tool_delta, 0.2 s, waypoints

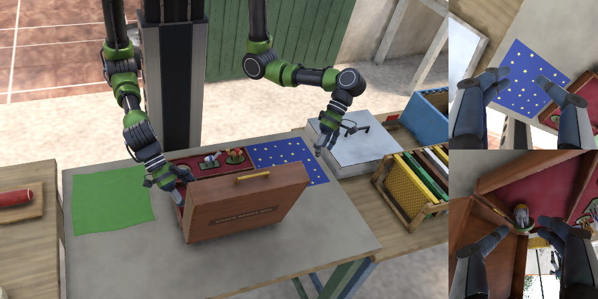R -22 893 688, 66 75 4, -3 -2 100, 46, tips 0 -32 145, 12 31 147, -12 31 147. L 404 851 876, 3 100 -8, -67 -5 -74, 40, tips 0 29 145, 12 -28 147, -12 -28 147. Base. Camera 985, 6 71 70, 100 -9 0

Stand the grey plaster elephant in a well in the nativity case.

R503499504500503496499t500500500i500500500m500500500 L500500500500500500499t500501500i500500500m500500500 B500500500
